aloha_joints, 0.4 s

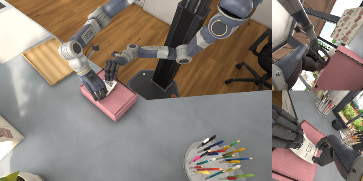R joints 17 62 -53 53 80 -84 -67, 573 -57 851, 0 0 -100, -3 100 0, 34, tips 15 22 124, 21 72 125, 4 72 125, -13 73 122, -28 74 109. L joints -93 22 46 69 -120 -62 78, 492 -77 861, 83 39 -40, -51 25 -82, 0, tips 15 -39 124, 21 -50 125, 4 -50 125, -12 -47 121, -27 -49 109. Torso joints 530. Base. Camera 808 282 1554, -45 -26 -86, -65 75 11
[-1.616, 0.383, 0.805, 1.198, -2.102, -1.077, 1.357, 0.00, 0.015, -0.039, 0.124, 0.021, -0.050, 0.125, 0.004, -0.050, 0.125, -0.012, -0.047, 0.121, -0.027, -0.049, 0.109, 0.293, 1.090, -0.929, 0.930, 1.393, -1.465, -1.173, 0.36, 0.015, 0.022, 0.124, 0.021, 0.072, 0.125, 0.004, 0.072, 0.125, -0.013, 0.073, 0.122, -0.028, 0.074, 0.109, 0.530, 0.000, 0.000, 0.000]

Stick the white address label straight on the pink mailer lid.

[-1.616, 0.383, 0.805, 1.198, -2.102, -1.077, 1.357, 0.00, 0.016, -0.043, 0.123, 0.021, -0.047, 0.124, 0.004, -0.049, 0.125, -0.012, -0.047, 0.121, -0.027, -0.049, 0.109, 0.292, 1.084, -0.929, 0.926, 1.390, -1.460, -1.179, 0.36, 0.015, 0.022, 0.124, 0.021, 0.072, 0.125, 0.004, 0.072, 0.125, -0.013, 0.073, 0.122, -0.028, 0.074, 0.109, 0.530, 0.000, 0.000, 0.000]
